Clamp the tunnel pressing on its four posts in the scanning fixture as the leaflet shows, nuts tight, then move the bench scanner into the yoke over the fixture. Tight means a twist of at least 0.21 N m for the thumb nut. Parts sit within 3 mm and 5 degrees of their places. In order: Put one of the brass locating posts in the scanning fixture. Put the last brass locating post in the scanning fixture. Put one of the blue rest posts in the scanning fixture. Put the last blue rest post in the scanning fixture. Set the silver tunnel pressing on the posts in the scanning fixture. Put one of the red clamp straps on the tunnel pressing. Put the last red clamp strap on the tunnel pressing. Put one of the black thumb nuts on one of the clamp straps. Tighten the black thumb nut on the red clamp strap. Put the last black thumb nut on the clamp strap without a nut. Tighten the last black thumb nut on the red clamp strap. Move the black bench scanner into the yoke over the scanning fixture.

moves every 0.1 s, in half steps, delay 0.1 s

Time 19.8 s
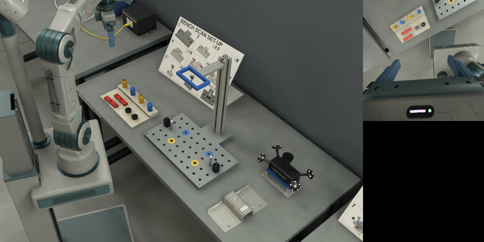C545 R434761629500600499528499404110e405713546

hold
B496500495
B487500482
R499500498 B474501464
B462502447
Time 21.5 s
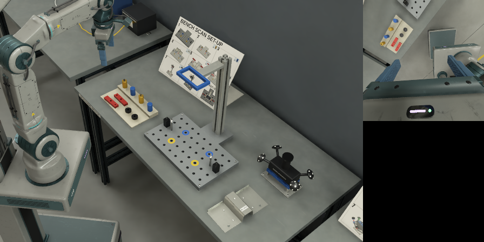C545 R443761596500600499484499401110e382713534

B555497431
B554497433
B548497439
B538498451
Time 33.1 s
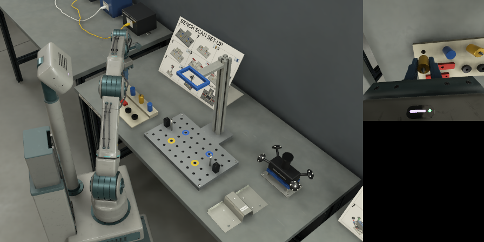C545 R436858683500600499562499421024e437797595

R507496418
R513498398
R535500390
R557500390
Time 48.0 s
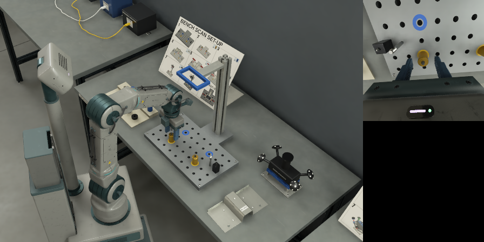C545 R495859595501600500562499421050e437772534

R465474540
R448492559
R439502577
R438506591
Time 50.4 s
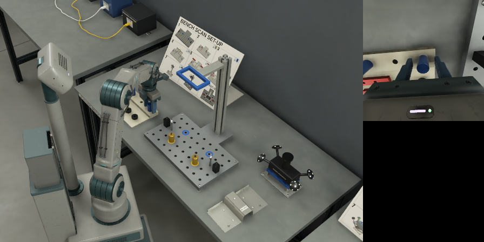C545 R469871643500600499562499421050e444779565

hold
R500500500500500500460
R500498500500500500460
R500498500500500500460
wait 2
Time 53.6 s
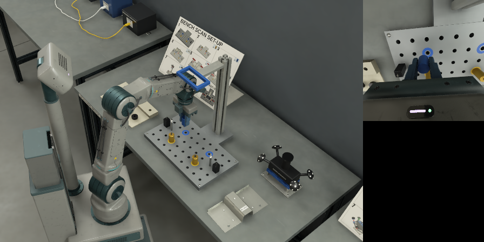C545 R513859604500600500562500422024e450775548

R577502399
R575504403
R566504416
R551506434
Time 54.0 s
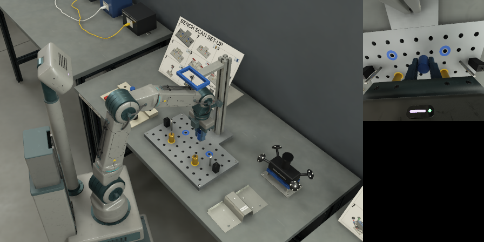C545 R529860583500600500562500421024e455776545

R531516459
R516524479
R505518493
hold
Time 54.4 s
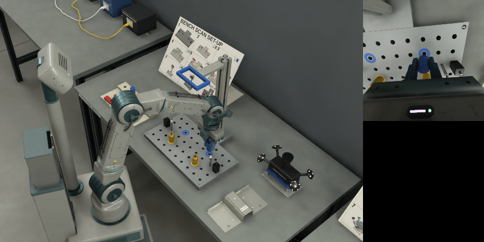C545 R535864576500600499562499422024e458776545

hold
hold
R501502502
R501506502
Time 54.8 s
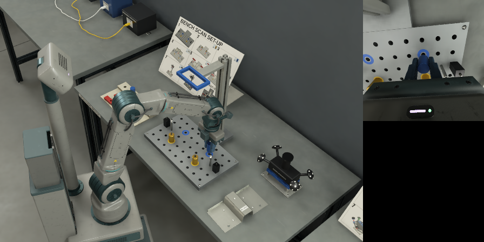C545 R535864576500600499562499421024e458776545

R501512502
R500514500
R500516500
R500514500
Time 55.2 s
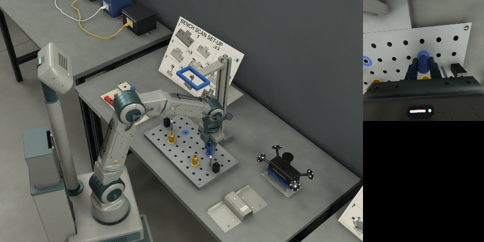C545 R535867576500600499562499421024e459777546

R500508500
hold
hold
R500506500
R500514500e501502510
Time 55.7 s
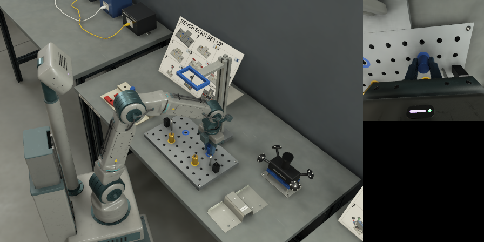C545 R535868576500600499562499421024e459777546

R500516500
R500514500
hold
hold
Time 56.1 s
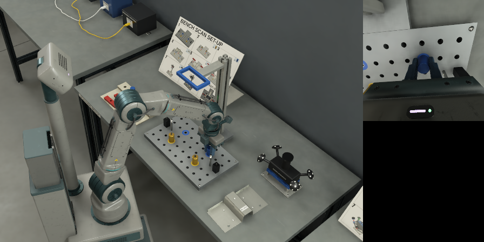C545 R535870576501600500562499421024e459777548

R500508500500500500526
hold
hold
hold
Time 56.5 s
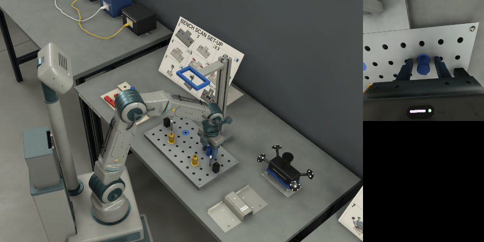C545 R535872576500600499562499421050e460778548

R500494500
R500476500
R500456500
R500442500
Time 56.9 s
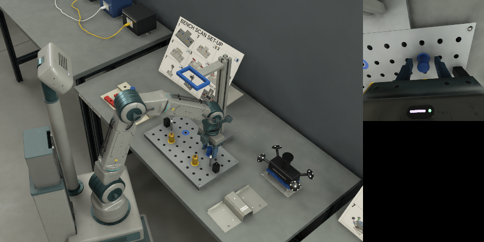C545 R535867576501600500562499421050e458777547

R495442504
R482460523
R465482545
R448500569
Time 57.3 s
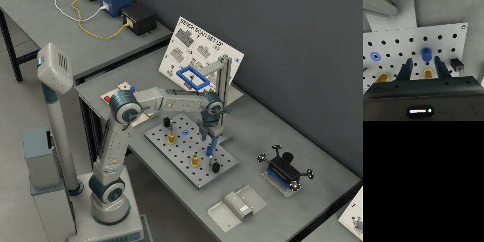C545 R531858581501600500562499421050e454776545

R436504585
R428502597
R424502600
R424500600
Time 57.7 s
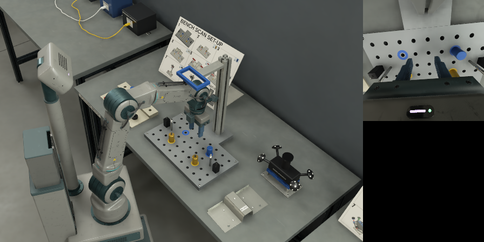C545 R517859600501600499562499421050e450775548

R424500600
R423498598
R422496597
R421496595
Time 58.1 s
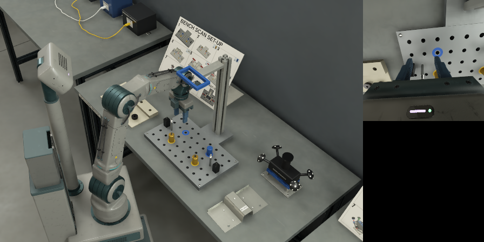C545 R500858621501600499562499421050e449776554

R418496592
R411496587
R406498584
R405500582
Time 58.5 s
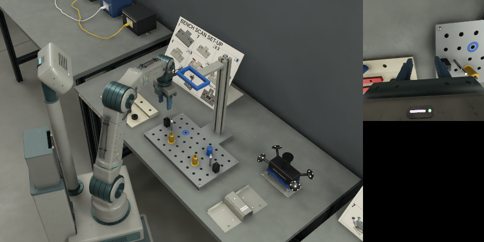C545 R482857640501600499562499421050e447779562

R406500584
R408500583e478522555
R409498581
R411498577
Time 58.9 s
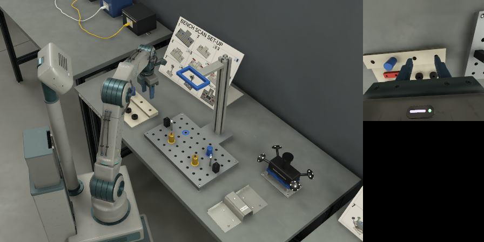C545 R462857658501600499562499421050e443783574

R422500568
R437502553
R457500536
R480498520
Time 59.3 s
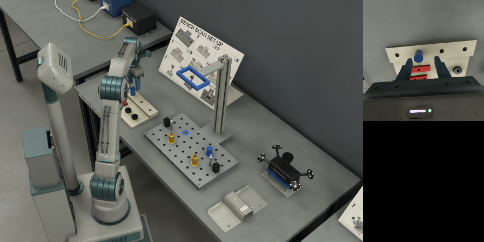C545 R448857670501600499562499421050e439788583

hold
hold
hold
R500518497
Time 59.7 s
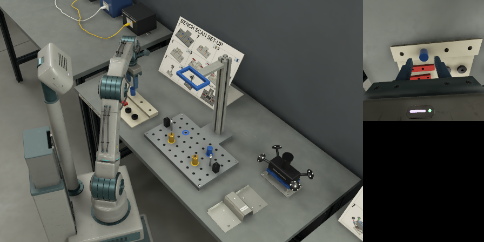C545 R447857671501600499562499421050e439789584

R502536496
R500548497
R502550499
R500544500
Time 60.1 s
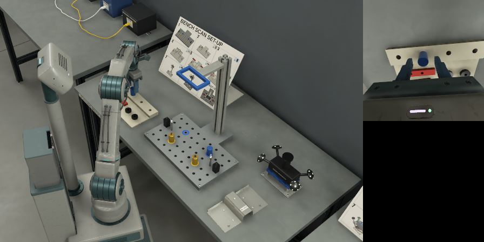C545 R447866670500600499562499421050e440789585

R500532500
R500516500
hold
hold
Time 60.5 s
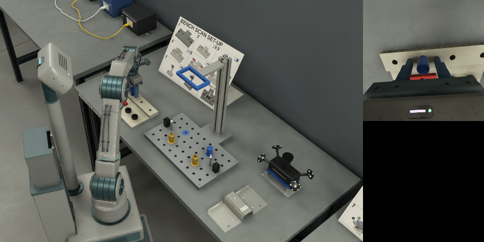C545 R447871670500600499562499421050e440790586

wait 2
R500498500500500500460
R500498500500500500460
R499500498500500500460
R500500497500500500476
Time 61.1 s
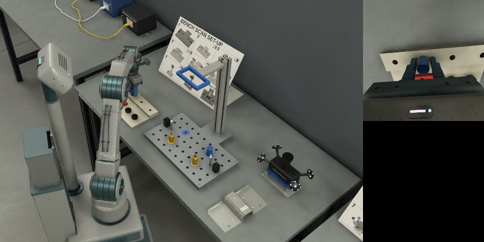C545 R447871670500600499562499421024e440790585

R500498500
R501488502
R500472500
R499458498
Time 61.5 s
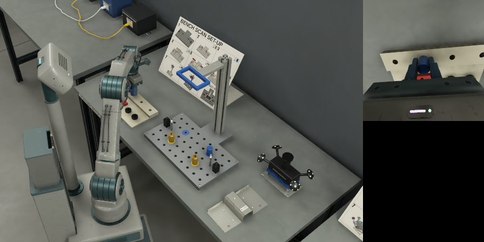C545 R447869671500600499562499421024e440790585

R499454498
R500458500
R499466498
R500480500
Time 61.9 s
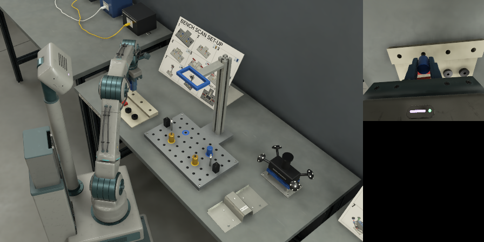C545 R447860670500600500562499421024e439789583

hold
R500498500
hold
hold
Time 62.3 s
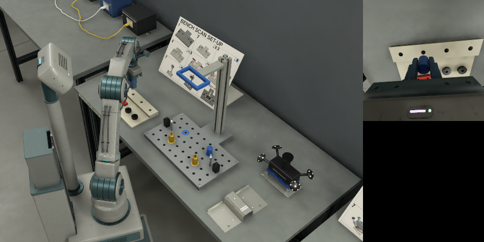C545 R447858670500600499562499421024e439788583

hold
R517500486
R535500470
R558498451
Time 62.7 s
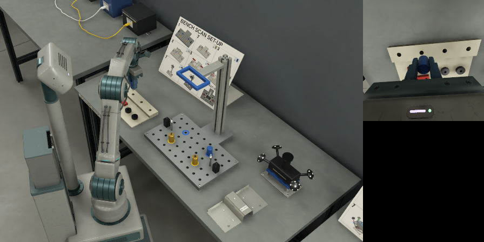C545 R451858667500600500562499421024e440787581

R574500438
R586498428
R592498423
R595498420
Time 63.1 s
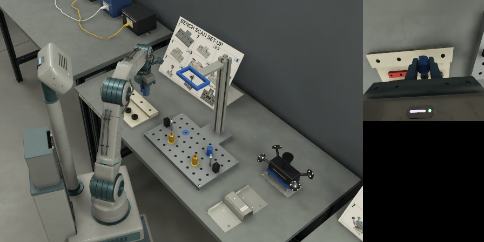C545 R468858653500600500562500421024e445782570

R595500420
R592500420
R589500420
R584502414
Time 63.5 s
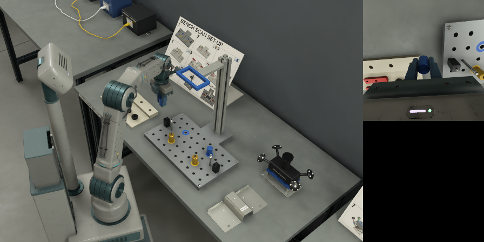C545 R488859636500600500562500422024e448778560

R580504409
R575504409
R570504410
R558506420
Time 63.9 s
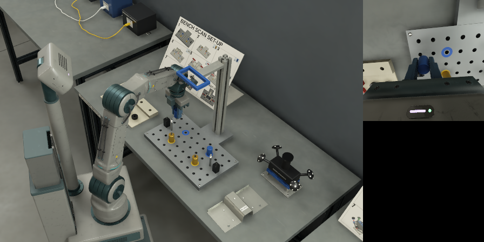C545 R504860617500600500562500422024e449776552

R544512437
R526520463
R513524481
R505516493
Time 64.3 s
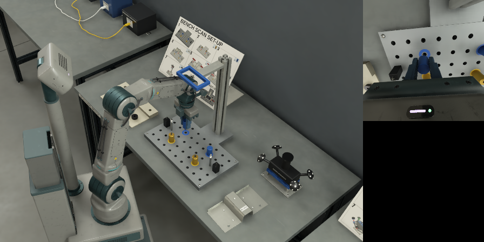C545 R510863607500600500562499422024e450776550

R502506499
hold
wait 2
R500502500
R499506498
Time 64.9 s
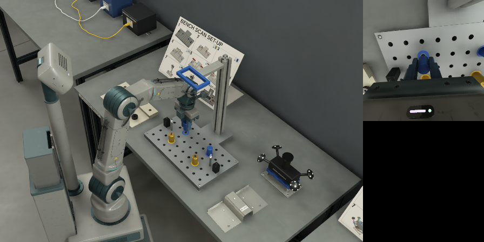C545 R511864607500600499562499421024e451776550

R499510498
R500512500
R500514500
R500514500
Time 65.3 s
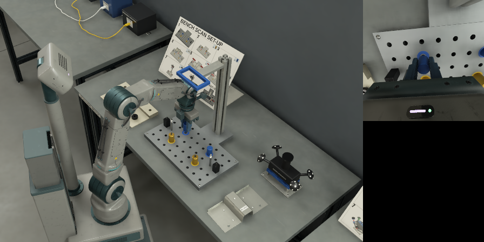C545 R510867607500600499562499421024e451776551

R500508500
hold
hold
R500506500
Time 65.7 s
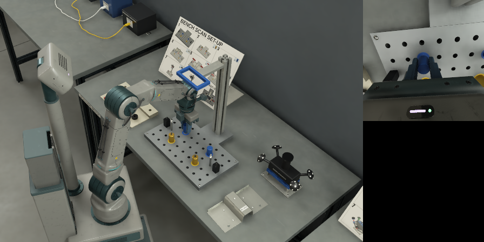C545 R510868607500600499562499421024e451776551

R500512500
R500514500
R500512500
R500508500
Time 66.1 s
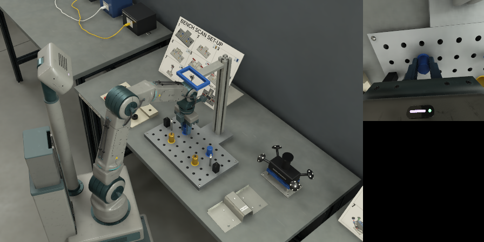C545 R510871607500600499562499421024e452777552

hold
hold
R500506500500500500540
R500506500500500500540
R500502500500500500537
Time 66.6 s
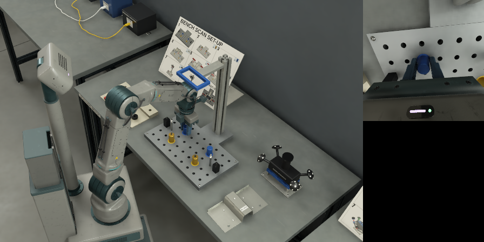C545 R510871607501600499562499421060e452777552

hold
hold
hold
R500488500
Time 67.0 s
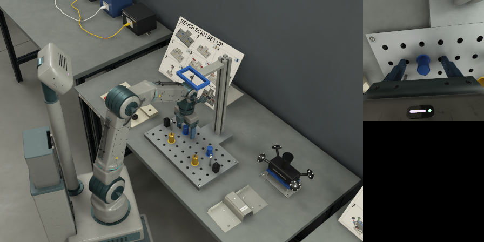C545 R510871607501600499562499421082e452777552

R500466500
R500444497
R499432496
R497438481500494500500
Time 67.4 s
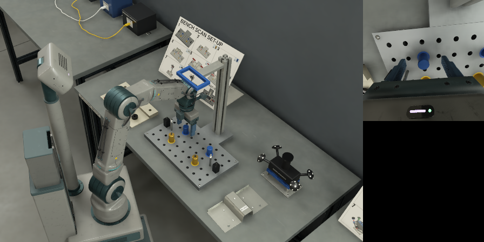C545 R510863607501600499562499421082e450775549

R494460458500484500500
R492480428500472500500
R489488402498462501500
R495488385498458501500
